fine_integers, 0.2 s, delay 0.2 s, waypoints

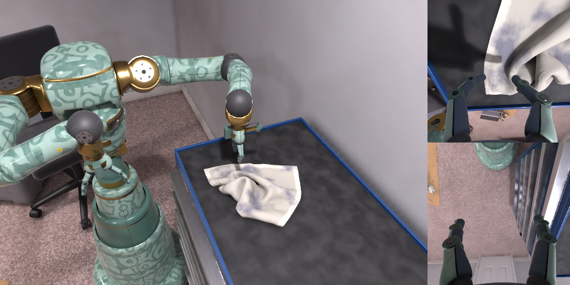R 357 9 1089, 0 0 -100, 0 100 0, 83, tips 0 -50 96, 0 49 97. L 312 358 1031, 0 0 -100, 99 -13 0, 32, tips 0 22 96, 0 -21 97. Camera 904 80 1646, -71 25 -66, 35 94 -2
35738,909,108922,18,-31409,41,8320,0,-4951,9645,0,4899,9687,31206,35779,103075,-23619,-20668,-29,3206,0,2166,9648,0,-2130,9686

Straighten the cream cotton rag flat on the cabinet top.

35833,900,108921,15,-31416,21,8320,0,-4950,9645,0,4898,9687,30099,45486,103776,-23795,-20474,-68,3203,0,2210,9647,0,-2151,9687
